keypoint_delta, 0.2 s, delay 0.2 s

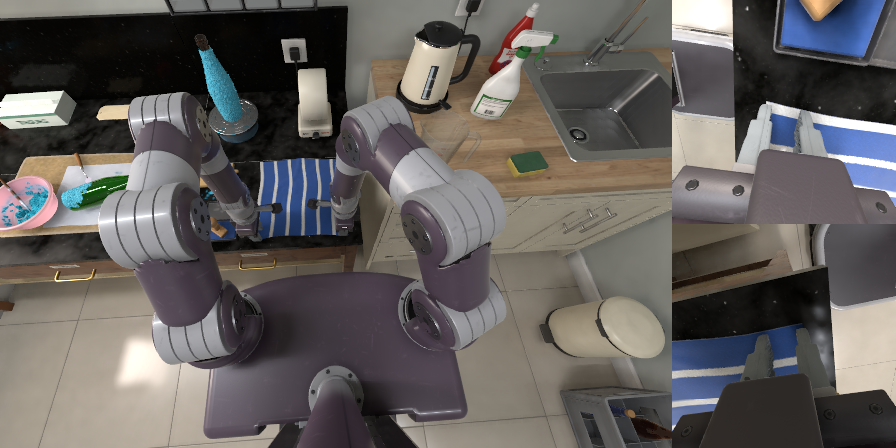R 22 800 363, 0 100 1, 4 1 -100, 26. L -247 803 346, 0 100 0, -2 0 100, 26. Camera 818, 0 91 42, 100 0 0

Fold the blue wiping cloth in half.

R500507500 L500503500
